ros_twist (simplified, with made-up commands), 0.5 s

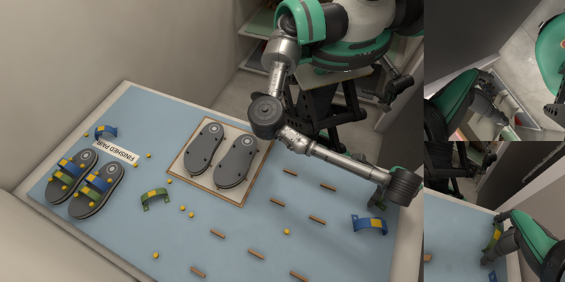R 504 -102 871, 1 0 -100, -45 89 -1, 96, tips 15 -10 124, 23 104 125, 6 104 126, -10 40 66, -22 39 59. L 12 275 653, -77 -19 -61, -25 -78 57, 96, tips 15 12 123, 21 -106 124, 4 -106 125, -13 -107 122, -28 -104 102. Base. Camera 705 -572 1596, -58 5 -81, 23 97 -10

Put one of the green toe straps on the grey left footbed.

right_twist: {linear: {x: 0.005, y: 0.004, z: -0.002}, angular: {x: 0.00, y: 0.00, z: 0.00}}
right_gripper: {position: 0.088}
right_thumb: {thumb_x: 0.001, thumb_y: -0.001, thumb_z: -0.002}
right_index: {index_x: 0.001, index_y: 0.003, index_z: -0.002}
right_middle: {middle_x: 0.000, middle_y: -0.005, middle_z: 0.000}
right_ring: {ring_x: 0.000, ring_y: 0.000, ring_z: 0.000}
right_little: {little_x: 0.002, little_y: 0.000, little_z: 0.000}
left_twist: {linear: {x: 0.000, y: 0.000, z: 0.000}, angular: {x: 0.00, y: 0.00, z: 0.00}}
left_gripper: {position: 0.096}
left_thumb: {thumb_x: 0.000, thumb_y: 0.000, thumb_z: 0.000}
left_index: {index_x: 0.000, index_y: 0.000, index_z: 0.000}
left_middle: {middle_x: 0.000, middle_y: 0.000, middle_z: 0.000}
left_ring: {ring_x: 0.000, ring_y: 0.000, ring_z: 0.000}
left_little: {little_x: 0.000, little_y: 0.000, little_z: 0.000}
cmd_vel: {linear: {x: 0.000, y: 0.000}, angular: {z: 0.000}}
